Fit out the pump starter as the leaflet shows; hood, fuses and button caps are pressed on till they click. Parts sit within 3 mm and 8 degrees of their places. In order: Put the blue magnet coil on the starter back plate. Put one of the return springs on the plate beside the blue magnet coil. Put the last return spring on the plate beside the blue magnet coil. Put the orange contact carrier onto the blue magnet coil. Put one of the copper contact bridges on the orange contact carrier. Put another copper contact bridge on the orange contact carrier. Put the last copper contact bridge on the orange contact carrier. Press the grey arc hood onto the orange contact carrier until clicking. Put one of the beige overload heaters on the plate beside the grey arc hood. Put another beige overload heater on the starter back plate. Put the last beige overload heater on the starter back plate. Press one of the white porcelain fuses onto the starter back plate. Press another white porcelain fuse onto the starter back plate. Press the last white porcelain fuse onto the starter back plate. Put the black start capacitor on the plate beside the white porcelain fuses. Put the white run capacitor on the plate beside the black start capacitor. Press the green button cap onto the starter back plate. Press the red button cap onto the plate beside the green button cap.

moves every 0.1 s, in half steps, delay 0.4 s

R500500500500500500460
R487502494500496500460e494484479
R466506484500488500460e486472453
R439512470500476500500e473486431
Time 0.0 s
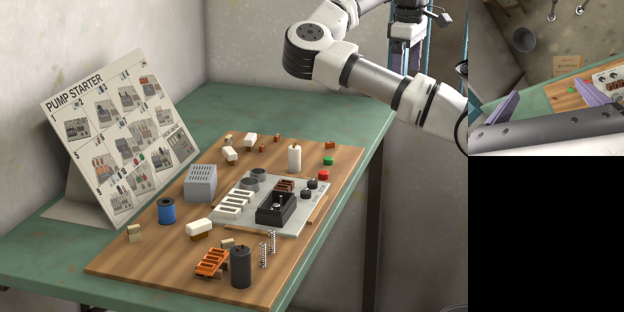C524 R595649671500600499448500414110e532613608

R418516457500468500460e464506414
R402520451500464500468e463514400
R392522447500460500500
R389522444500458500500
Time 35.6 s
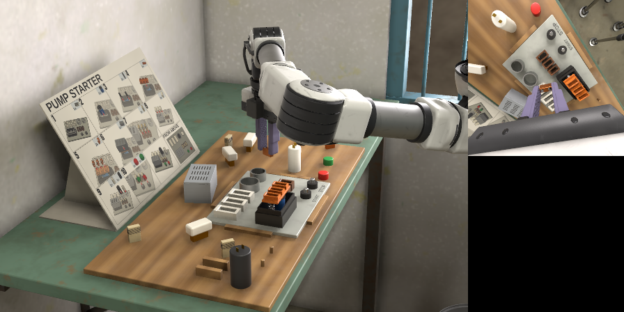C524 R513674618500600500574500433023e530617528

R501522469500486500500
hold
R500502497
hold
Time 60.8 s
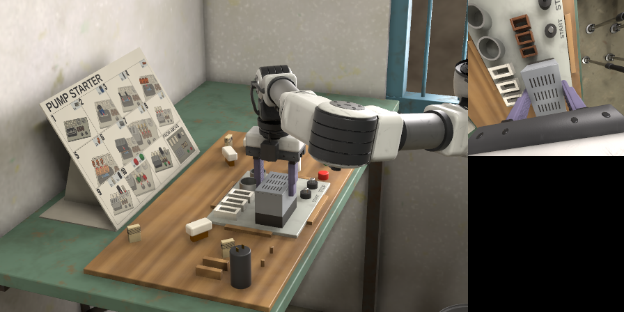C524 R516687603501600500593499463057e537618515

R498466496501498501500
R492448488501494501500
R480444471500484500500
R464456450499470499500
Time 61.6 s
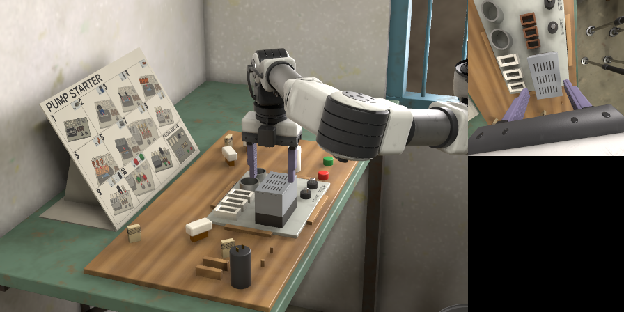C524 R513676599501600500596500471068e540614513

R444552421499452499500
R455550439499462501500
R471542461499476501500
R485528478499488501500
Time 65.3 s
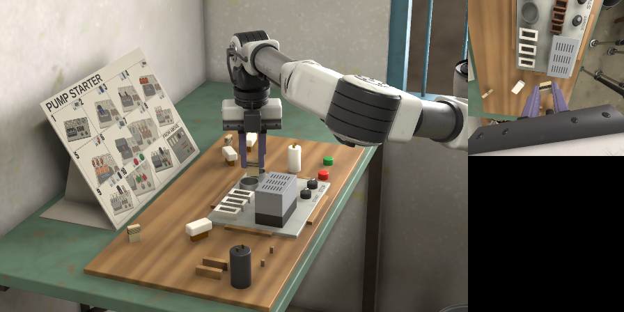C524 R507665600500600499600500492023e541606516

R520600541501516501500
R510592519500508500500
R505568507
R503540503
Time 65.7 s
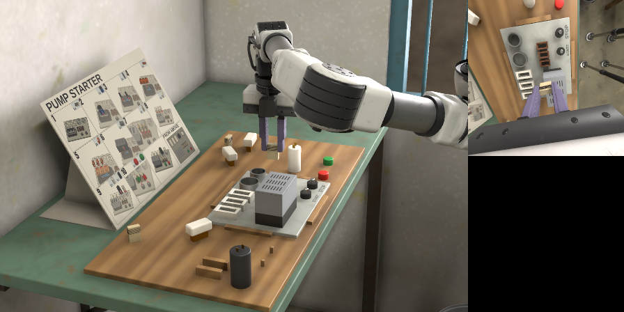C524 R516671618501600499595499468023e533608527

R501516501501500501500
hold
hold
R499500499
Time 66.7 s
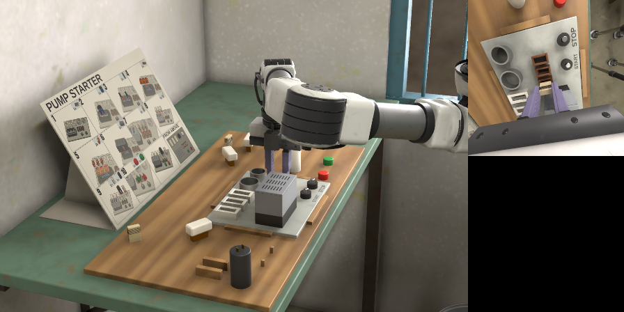C524 R518689622500600499593500463023e528617532

R500506500
R500512500
R501518501
R501520501
R500524500
R500522500
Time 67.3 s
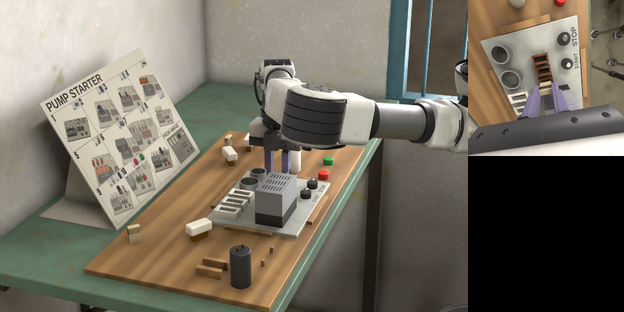C524 R518689621500600499593500463023e528617532

R500512500
hold
hold
R500502500500500500517
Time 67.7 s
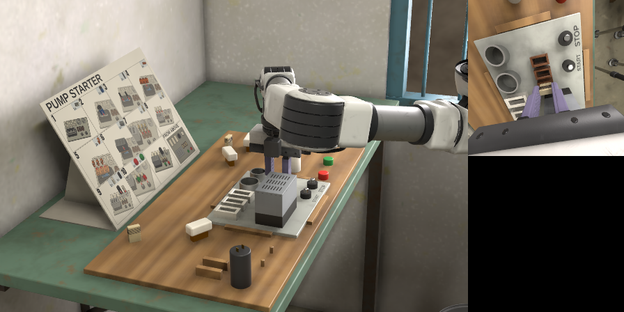C524 R518694622500600499593499463023e527620533

hold
hold
hold
hold
hold
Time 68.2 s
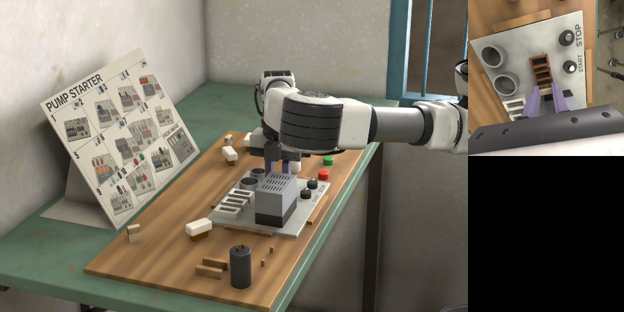C524 R518695622500600499593500463023e527620533

R497486503
R496462507500496500500
R489442528500484500500
R478436558500466500500
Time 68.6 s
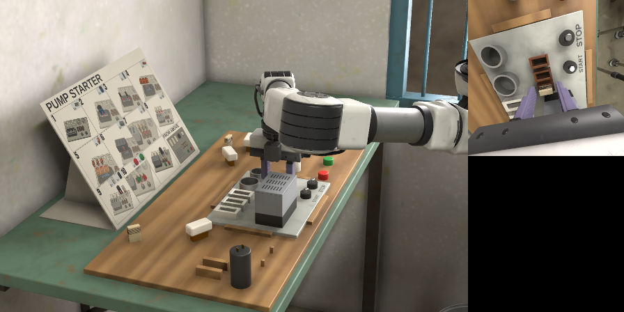C524 R518695622500600499593499463040e527620533

R467444588500448500500
R461462607500436500500
R459478616500432500500
R458492620500430500500
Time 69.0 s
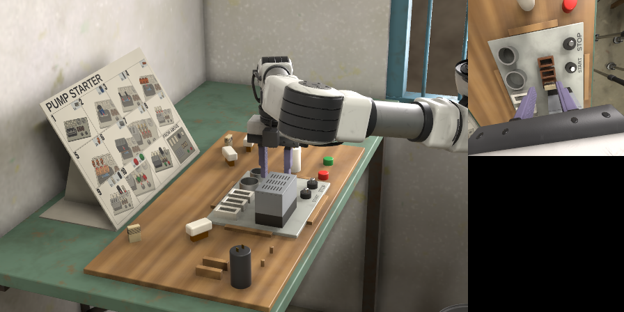C524 R517687626500600499596500471040e527617535

R456502622500430500500
R455510620500430500500
R456516619500430500500
R456522619500430503500
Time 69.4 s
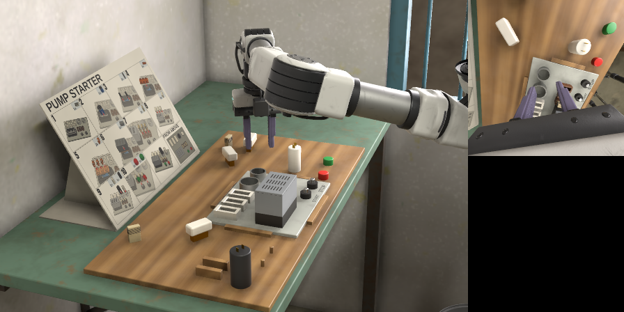C524 R507679652501600499597499523040e522612563

R457530615500434503500
R461534604499440501500
R469536580499452501500
R479534551500468503500
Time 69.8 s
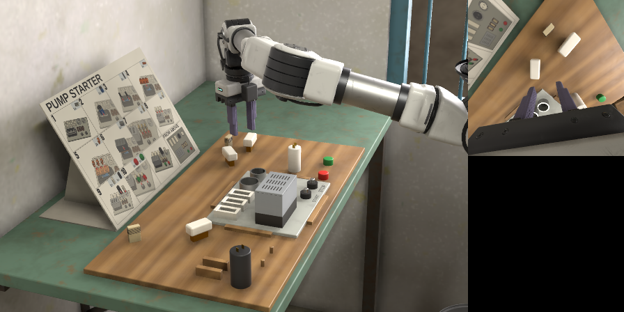C524 R499681674502600499577499564040e523616583

R487526526501484501500
R492514509501494501500
hold
hold
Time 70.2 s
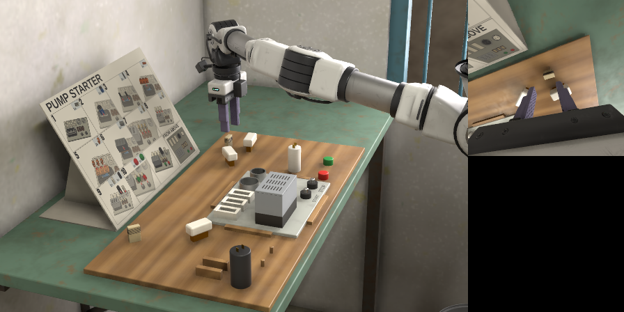C524 R493687694502600499546500589040e531625611

hold
hold
hold
R501500501
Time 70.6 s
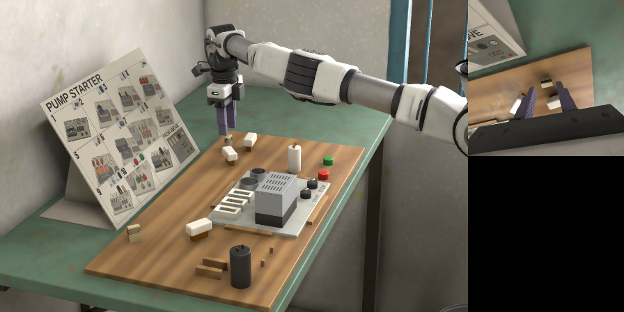C524 R491689696501600500542500591040e534628616

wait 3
R501516501
R500532503
R501538501
R500528500
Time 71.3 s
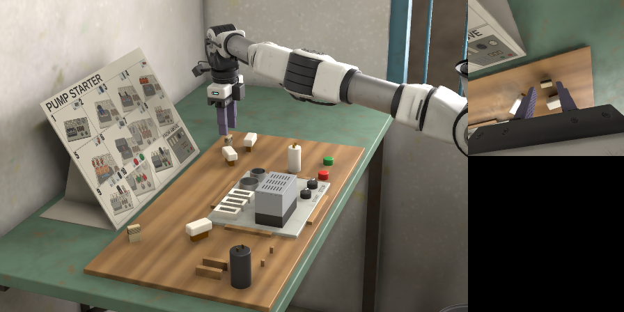C524 R491689696501600500542500591040e534628616

R500514500
hold
hold
hold
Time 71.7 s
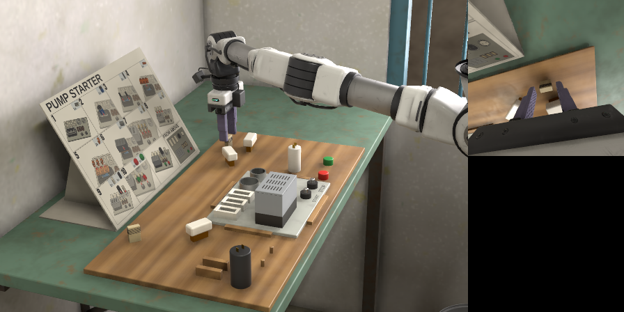C524 R492695696501600500542500591040e534631616

R500500500500500500474
hold
hold
hold
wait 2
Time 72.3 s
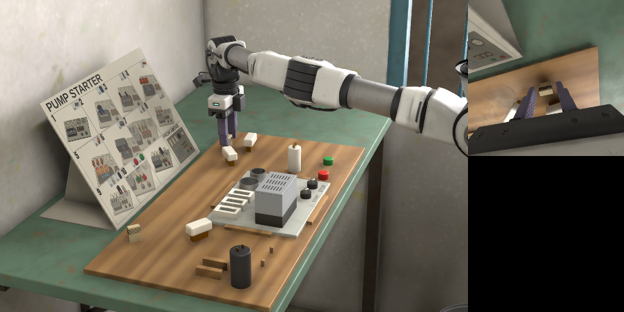C524 R492696696501600500542500591040e534631617

R501488496500504500500
R504464490501508501500
R511444470501520501500
R525436439500538500500
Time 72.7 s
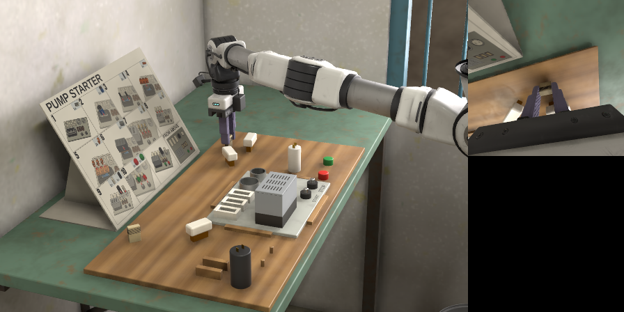C524 R492696696501600500542500591023e534631617

R539446411500554500500
R546460397500564500500
R547474392499568499500
R546484391497568497500
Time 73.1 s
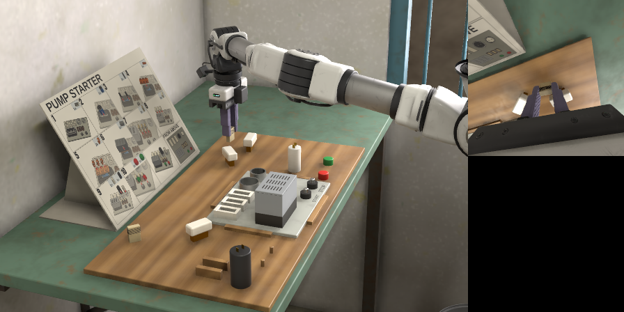C524 R493688692500600500552500585023e531626611

R547492389500570497500
R547498389500570497500
R546504391499570499500
R546510391499570499500
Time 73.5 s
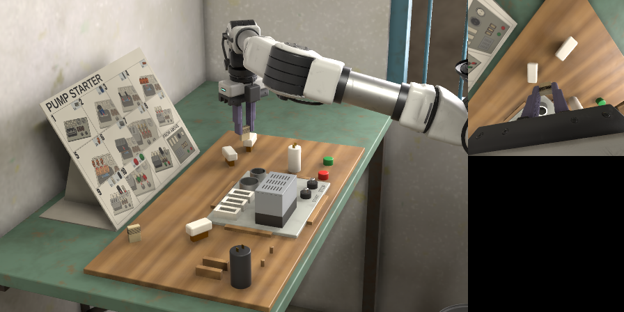C524 R503681671499600500585501553023e523616585

R545518398499566499500
R540526407499558499500
R531530429499546499500
R520530453499530499500
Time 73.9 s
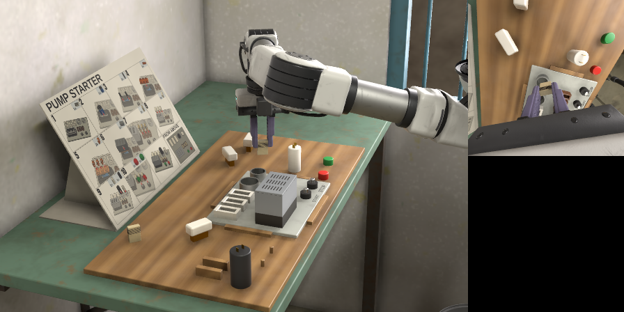C524 R514681645500600500600500498023e523612554

R510524477499516499500
R505512491500506500500
hold
R500500500
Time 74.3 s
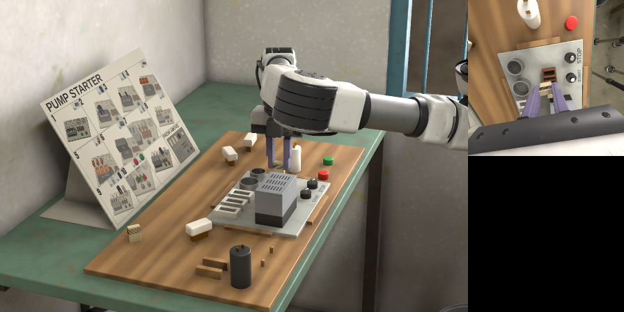C524 R520687630500600499594500467023e525614541

hold
R500504500
R500510500
R500516500
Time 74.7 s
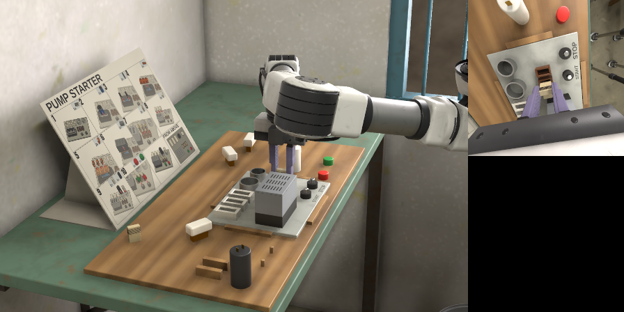C524 R521689628500600499593500463023e526616538

R499520501
R500522500
R500520500
R500516500
hold
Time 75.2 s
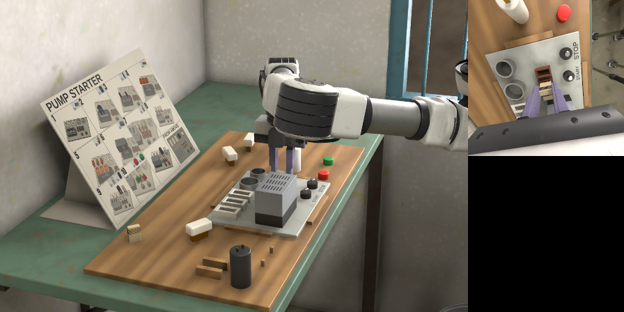C524 R521691628500600499593500463023e526617538

hold
hold
R500500500500500500517
hold
